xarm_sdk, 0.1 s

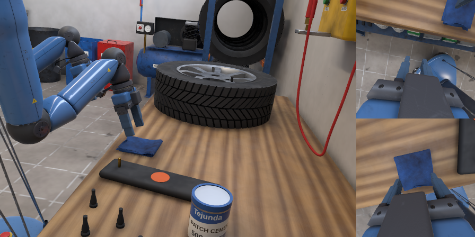R 451 -146 66, 22 -26 -94, -76 -64 0, 79. L 417 97 107, 29 -29 -91, -71 -71 0, 32. Camera -23 -949 454, 59 73 -35, 79 -60 9
right.set_servo_cartesian([450.7, -145.7, 66.4, 179.9, -20.0, -49.8])
right.set_gripper_position(712)
left.set_servo_cartesian([416.7, 97.4, 106.7, -179.7, -24.1, -45.1])
left.set_gripper_position(287)

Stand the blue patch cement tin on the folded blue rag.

right.set_servo_cartesian([445.6, -190.1, 82.9, 179.6, -22.5, -48.2])
right.set_gripper_position(775)
left.set_servo_cartesian([416.5, 97.3, 106.8, -179.7, -24.1, -45.1])
